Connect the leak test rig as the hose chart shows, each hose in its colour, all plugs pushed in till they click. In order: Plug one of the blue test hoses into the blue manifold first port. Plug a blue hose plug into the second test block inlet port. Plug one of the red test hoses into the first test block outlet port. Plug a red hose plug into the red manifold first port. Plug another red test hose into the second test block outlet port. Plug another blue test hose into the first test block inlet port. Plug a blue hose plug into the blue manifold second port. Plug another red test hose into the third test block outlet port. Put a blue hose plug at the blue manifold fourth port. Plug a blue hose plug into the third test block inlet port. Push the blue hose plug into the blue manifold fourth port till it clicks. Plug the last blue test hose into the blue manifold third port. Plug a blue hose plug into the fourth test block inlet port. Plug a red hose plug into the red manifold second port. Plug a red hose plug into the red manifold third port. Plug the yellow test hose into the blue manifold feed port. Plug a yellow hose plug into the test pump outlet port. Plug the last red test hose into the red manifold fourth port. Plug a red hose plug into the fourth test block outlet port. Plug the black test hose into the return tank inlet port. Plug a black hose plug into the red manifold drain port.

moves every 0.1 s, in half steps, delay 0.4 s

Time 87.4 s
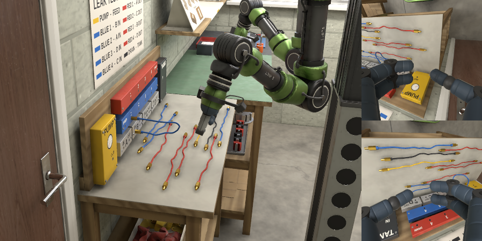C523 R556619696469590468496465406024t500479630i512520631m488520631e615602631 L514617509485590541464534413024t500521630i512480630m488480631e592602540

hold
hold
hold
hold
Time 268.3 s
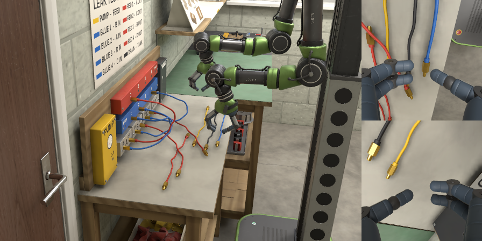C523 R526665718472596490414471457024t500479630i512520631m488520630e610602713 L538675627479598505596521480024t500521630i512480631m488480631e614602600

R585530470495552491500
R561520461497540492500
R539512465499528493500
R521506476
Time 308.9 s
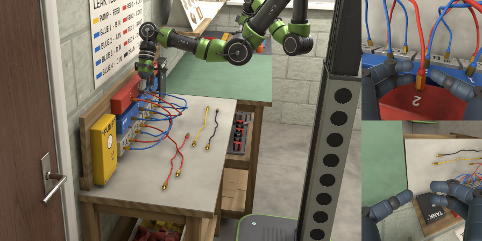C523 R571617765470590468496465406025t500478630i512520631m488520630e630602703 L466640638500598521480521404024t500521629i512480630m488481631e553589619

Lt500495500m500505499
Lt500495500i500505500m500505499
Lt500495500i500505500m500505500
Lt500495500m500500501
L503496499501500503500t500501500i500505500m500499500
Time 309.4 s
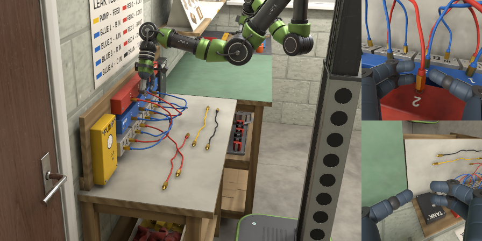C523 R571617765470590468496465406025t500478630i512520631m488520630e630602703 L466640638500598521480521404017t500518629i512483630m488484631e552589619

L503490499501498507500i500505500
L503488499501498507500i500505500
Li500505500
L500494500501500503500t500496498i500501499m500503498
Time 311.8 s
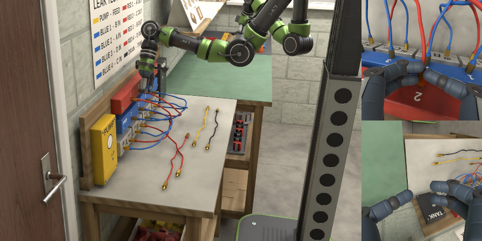C523 R571618765470590468496465406025t500478630i512520631m488520630e630602703 L466639638497597522479521404002t500511628i512495629m488488630e554590618

Lt500504501i500484501
Li500493501
L503496497i500500501
L511484494
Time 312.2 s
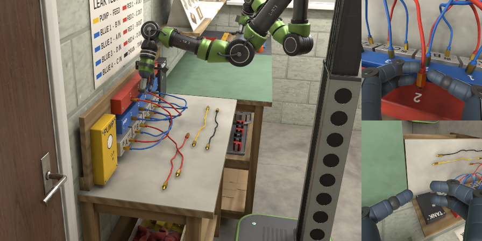C523 R571617765470590468496465406025t500478630i512520631m488520630e630602703 L466639638497597522479521404017t500519629i512488629m488482630e554590618

L518470488
L523460486
L526460485
L520472489
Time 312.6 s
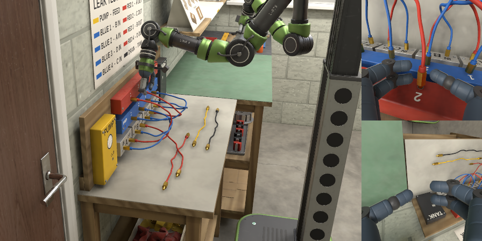C523 R571617765470590468496465406025t500478630i512520631m488520630e630602703 L466638638496597522479521404024t500521629i512478631m488480631e554590618

hold
hold
hold
L492510503506498501500
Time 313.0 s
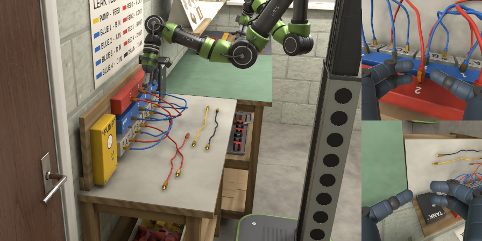C523 R571617765470590468496465406025t500478630i512520631m488520630e630602703 L470632636496597522479521404023t500521629i512480631m488480631e556592617

L484522506513496501500
L478532510516496503500
L478534510518496504500
L485528509
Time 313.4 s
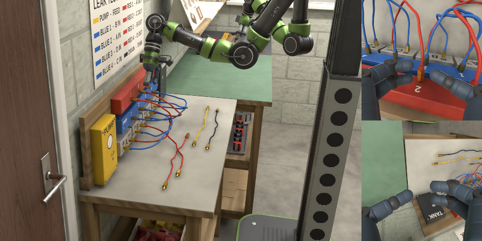C523 R571617765470590468496465406025t500478630i512520631m488520630e630602703 L470631636496597522480521404023t500521629i512480631m488480631e557592617

L495522507
L499518506
L500516504
L501512503
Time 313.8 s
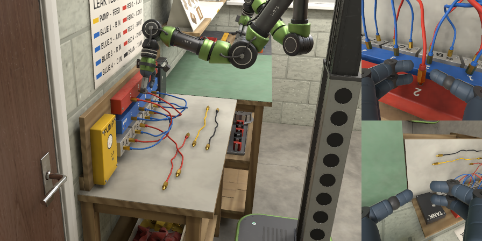C523 R571617765470590468496465406025t500478630i512520631m488520630e630602703 L466637638495595531481529406023t500521629i512480631m488480631e556591616

hold
hold
hold
Lt500495501i500505500m500505500
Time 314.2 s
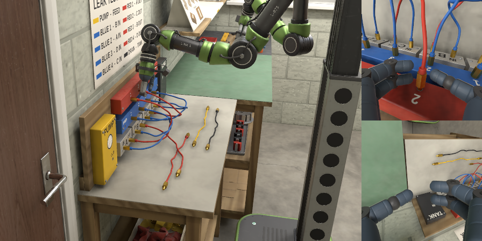C523 R571617765470590468496465406025t500478630i512520631m488520630e630602703 L466640639494594532482531407023t500521629i512480631m488480631e555591616

hold
Lt500495500i500505500m500505500
Lt500494500i500505500m500505500
Lt500494500i500505500m500505500
Lt500500499i500505500m500503500
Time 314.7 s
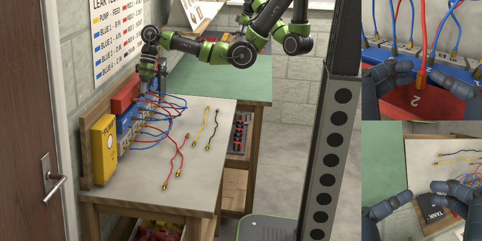C523 R571617765470590468496465406025t500478630i512520631m488520630e630602703 L465641639494594532482531407022t500520629i512481631m488481631e555591616

L503498499500500496500t500501499i500505500m500500499
L504496500498502488500t500495498i500502499m500503498
L503494499496504483500t500489494i500504496m500507496
L503492497495504481500t500486493i500506496m500509496
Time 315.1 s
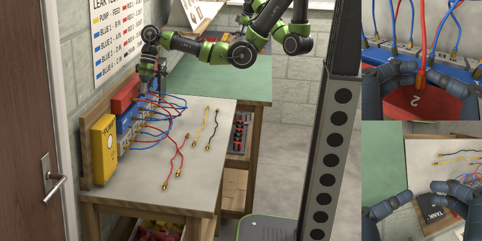C523 R571617765470590468496465406025t500478630i512520631m488520630e630602703 L466641639494594532482531407010t500514630i512487631m488486631e555591616

L503492497496504483500t500489493i500507496
Lt500489493m500510495
Lt500490494m500509496
hold
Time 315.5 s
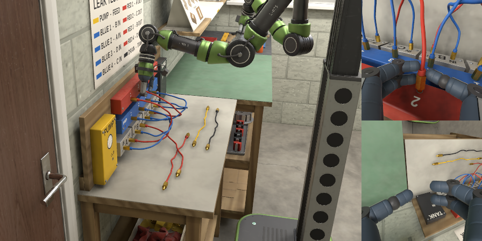C523 R571617765470590468496465406025t500478630i512520631m488520630e630602703 L466641639499595532482531407008t500513630i512489631m488486631e553590617

hold
L502494496499506497500
L502494496499512497500t500489493i500508495m500510495
L498494495500510500500t500488492i500509495m500511494
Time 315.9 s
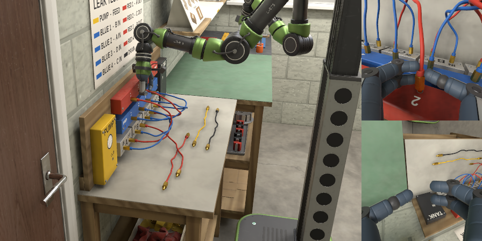C523 R571617765470590468496465406025t500478630i512520631m488520630e630602703 L466640639507595530483531406007t500511629i512489630m488486631e549587617

L494494498t500487491i500510494m500512493
L492494499502500505500
L489494500501498507500
L487494501502498510500
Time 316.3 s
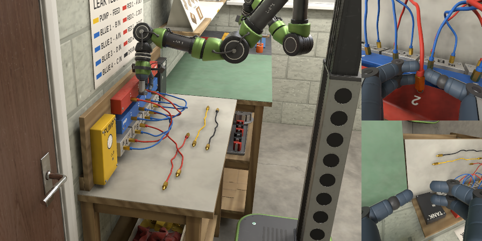C523 R571617765470590468496465406025t500478630i512520631m488520630e630602703 L466640638509595529480531407007t500511629i512489630m488486631e548587617

L484494502502496512500
L482494501502496510500
L480494502502496510500
hold
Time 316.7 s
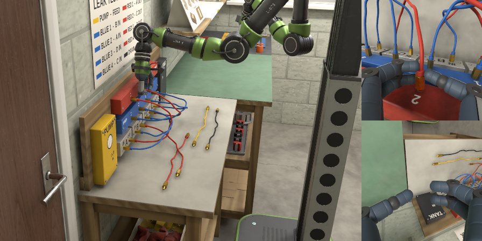C523 R572617765470590468496465406025t500478630i512520631m488520630e630602703 L466640638508595530478531407006t500511628i512489630m488486631e549587617

hold
hold
L499490497
L506490496
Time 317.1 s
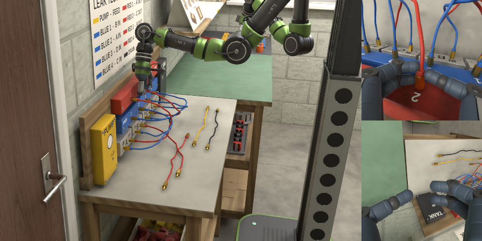C523 R572617765470590468496465406025t500478630i512520631m488520630e630602703 L464640638503595531478531407006t500511628i512489630m488486631e550588617

L508490497t500492494i500505497m500508495
Lt500502499i500497500m500500498
Lt500509501i500492501m500495500
Lt500510501i500491501m500494499
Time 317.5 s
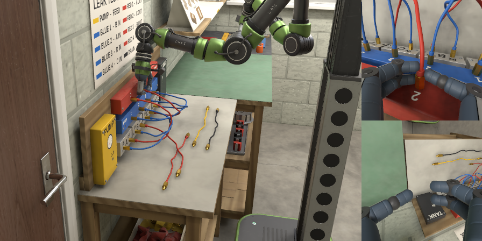C523 R572617765470590468496465406025t500478630i512520631m488520630e630602703 L464640638502595531478531407006t500511629i512489630m488486631e550588617

Lt500509501m500494500
Lt500504500m500497500
Lt500501500i500499500
Lt500499500
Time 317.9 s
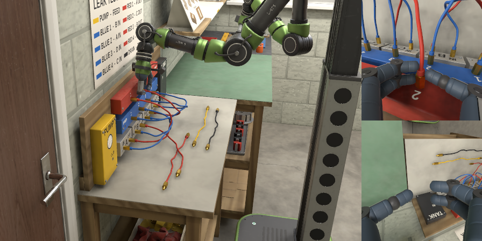C523 R571617765470590468496465406025t500478630i512520631m488520630e630602703 L464639638501595531478530407011t500514629i512487630m488485631e551589617

L504492495
L511482490
L520470478500496500500
L526462465498490499500
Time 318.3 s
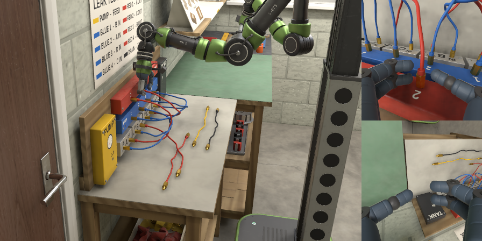C523 R571617765470590468496465406025t500478630i512520631m488520630e630602703 L465639638501595531478531407025t500522629i512480631m488480631e551589617

L530462446496478500500
L530468426494466499500
L532488403492454499500
L531506385493444497500
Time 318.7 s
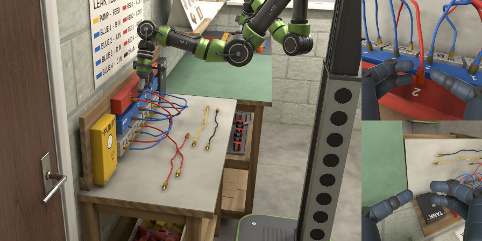C523 R571617765470590468496465406025t500478630i512520631m488520630e630602703 L466636637501595531479530407024t500521629i512480631m488480631e553590616

L534526377491440496500
L535540380491438496500
L538554383489436495500
L541560387489436495500
